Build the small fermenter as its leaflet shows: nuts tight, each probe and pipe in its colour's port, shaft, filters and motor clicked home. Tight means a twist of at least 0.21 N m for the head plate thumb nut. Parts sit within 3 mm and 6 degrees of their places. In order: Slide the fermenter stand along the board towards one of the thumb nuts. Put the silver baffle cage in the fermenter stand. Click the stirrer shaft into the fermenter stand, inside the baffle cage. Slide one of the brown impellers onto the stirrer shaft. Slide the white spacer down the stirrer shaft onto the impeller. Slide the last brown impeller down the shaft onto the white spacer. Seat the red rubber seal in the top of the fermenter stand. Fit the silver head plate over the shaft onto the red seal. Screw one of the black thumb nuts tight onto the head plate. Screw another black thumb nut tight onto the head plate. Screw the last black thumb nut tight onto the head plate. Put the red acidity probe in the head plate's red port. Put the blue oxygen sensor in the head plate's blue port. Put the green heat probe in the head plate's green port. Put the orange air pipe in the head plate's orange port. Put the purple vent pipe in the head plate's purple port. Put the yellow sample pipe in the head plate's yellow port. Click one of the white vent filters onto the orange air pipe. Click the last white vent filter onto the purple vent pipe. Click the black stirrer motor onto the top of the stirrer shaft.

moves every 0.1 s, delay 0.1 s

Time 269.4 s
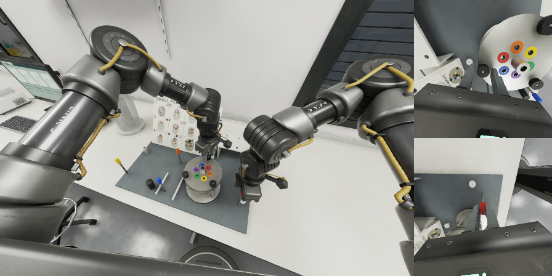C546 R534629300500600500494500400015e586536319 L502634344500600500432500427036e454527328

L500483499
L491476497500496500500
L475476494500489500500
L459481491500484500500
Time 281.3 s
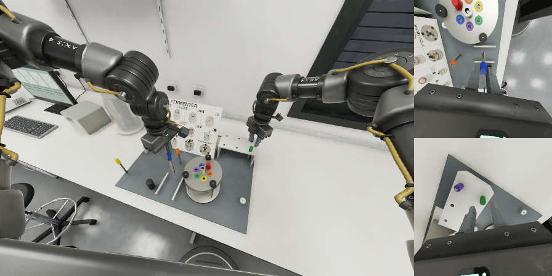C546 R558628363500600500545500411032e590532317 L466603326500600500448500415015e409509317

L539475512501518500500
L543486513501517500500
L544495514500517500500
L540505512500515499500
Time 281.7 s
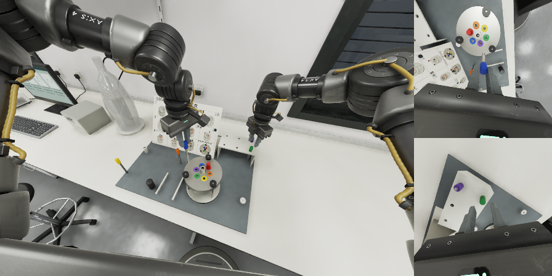C546 R558628364500600500545500411032e590533317 L483594332499600501428500431015e424502317

L533512509501512499500
L518518505
L505518502500502500500
L499511500
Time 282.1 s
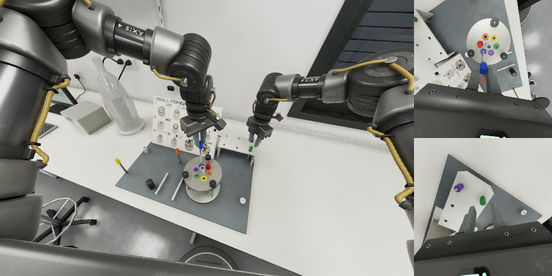C546 R557629363500600500545500411032e589532317 L494600335500600501419500442015e437506320

L498504500
hold
hold
hold
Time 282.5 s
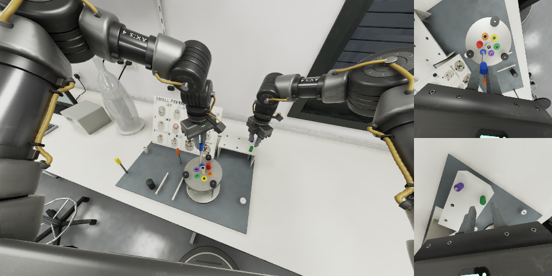C546 R558628363500600500545500411032e590532317 L494602335500600501418500442015e438508322

hold
L500504500
L500508500
L501508500
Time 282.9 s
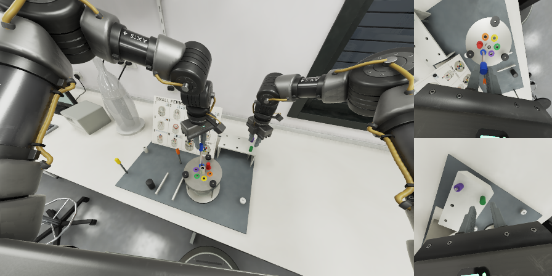C546 R558628364500600500545500411032e590532317 L494603335500600500418500442015e438508322

L501507500
L500506500
L500505500
L500503500
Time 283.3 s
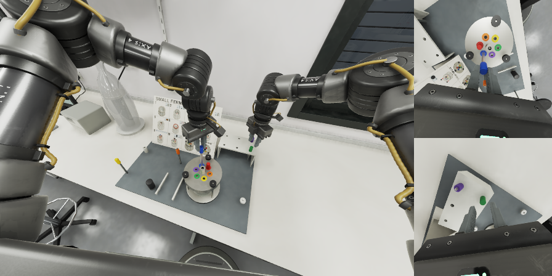C546 R557628363500600500545500411032e590532317 L494606335500600501418500442015e439511323

hold
hold
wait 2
R500508500 L500511499e502504502
R500517500 L501523499
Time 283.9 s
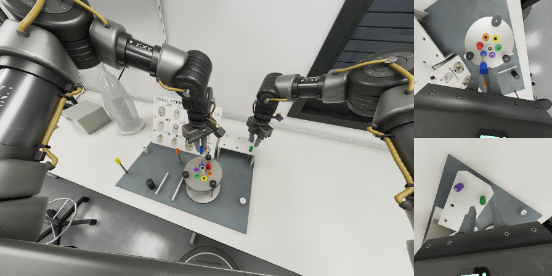C546 R558628363500600500545500411032e590532317 L495606335500600500418500442015e439511323

R500520501 L501532500
R500518501 L501536501500500499500
R500515500 L500537500
R500512499500500501468 L499534499
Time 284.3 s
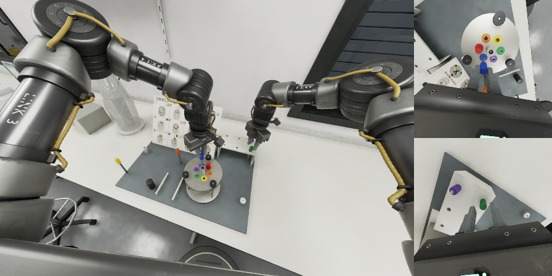C546 R557636364500600500545500411032e589538318 L495619335500600501419500442015e441519327

R500506499 L499525499
R501501499 L499514500500500500514
L500506500500500500507
L500501500
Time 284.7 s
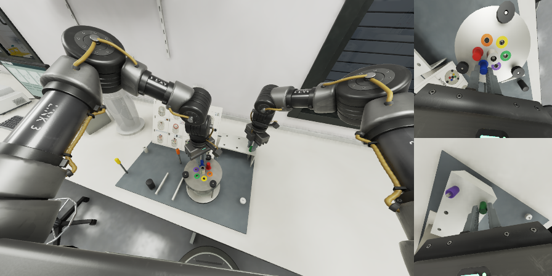C546 R557639364500600500545500411020e589540319 L494630335501600501419501442015e442527330

hold
hold
R500500500
hold
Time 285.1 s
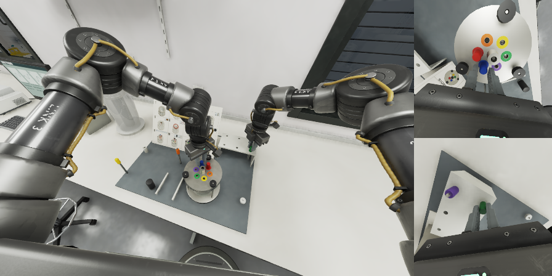C546 R558639364500600500545500411015e589540319 L494630335501600501419501442022e442528330

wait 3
R500499500
R500492500
R500483500
R499473500
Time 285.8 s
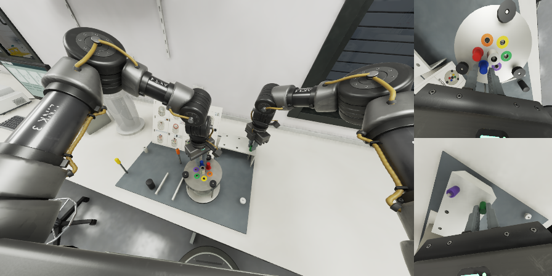C546 R558638364500600500545500411015e590539318 L494630335501600501419501442022e442528330

R499465500
R499461501
R500462500e498473493
R500469499
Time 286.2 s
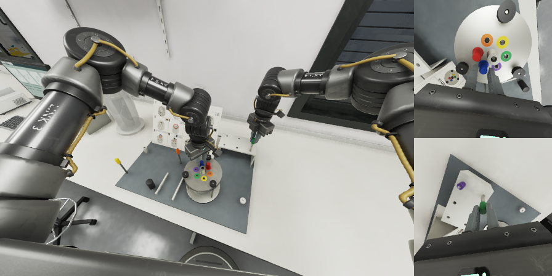C546 R557622364499600500545500411015e590531316 L494630335501600501419501442022e442528330

R500477499
R500488500
hold
hold
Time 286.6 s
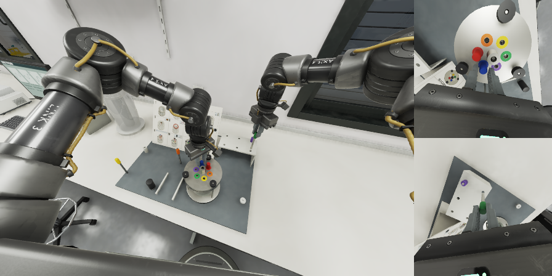C546 R557614364500600500545500411015e590523314 L494630335501600501419501442022e442528330

hold
hold
R499500499
hold
hold
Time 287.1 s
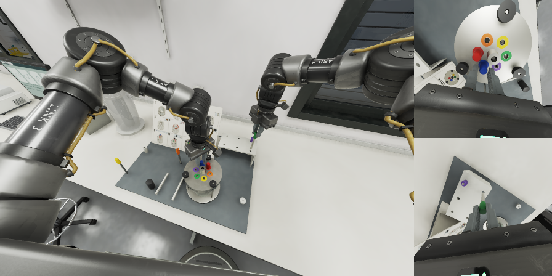C546 R557614364500600500545500411015e590523314 L494630335501600501419501442022e442528330

hold
L500489500
L500478500500499500500
L496476503500492500500
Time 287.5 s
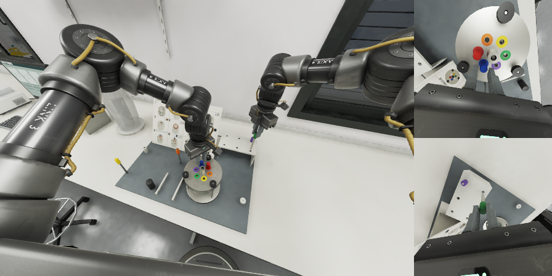C546 R557614363500600500545500411015e590523314 L494627335501600501419501442022e442526329

L491481507500485501500
L486488512500482500500
L481494517500481500510
L478497519500481500500
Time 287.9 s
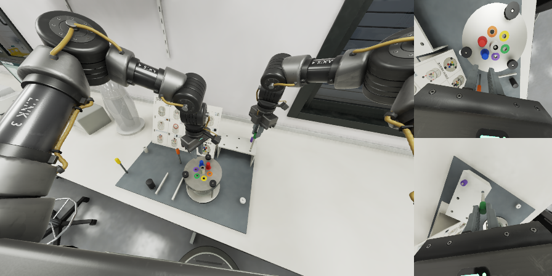C546 R557614364499600500545500411015e590524315 L490620339500600501433501426022e437522328

R498499499 L476498520500480500500e482499499
R490496494 L476498520500480500500
R480492488 L476498519500481500500
R469488481 L476498519500481500500
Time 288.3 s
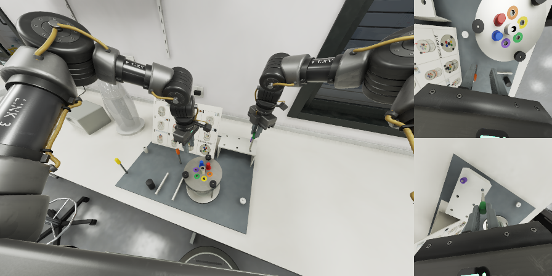C546 R554614362500600500545500411015e589523314 L480620348500600501457501410032e429522327

R460484476 L475498519500481500500
R455482474 L476498519500481500500
R453483472 L478498519500481500500
R454484471e475486498 L479498519500481500500
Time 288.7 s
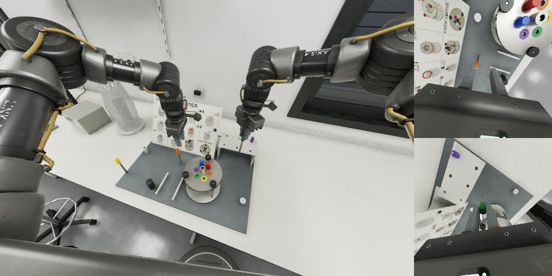C546 R537607352500600500545500411015e584519314 L470619356500600500485500401032e422523327

R455484471 L478497519500481501500
R454483471 L477497520500481501500
R454483471 L477497520500481500500
R454484472 L476498520500481500500
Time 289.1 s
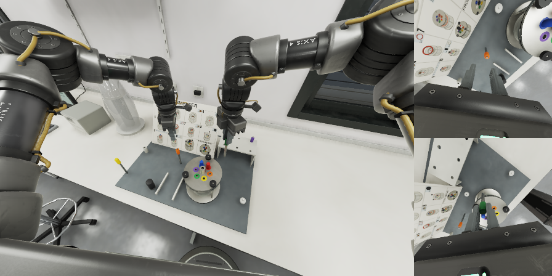C546 R518600339500600500545500411015e573513313 L460618364500600500513500401032e417525327

R454485472 L476498520501481500500
R453488470 L476498520501481500500
R455493470 L478498518500482500500
R466510478e470505498 L483498514500486500500
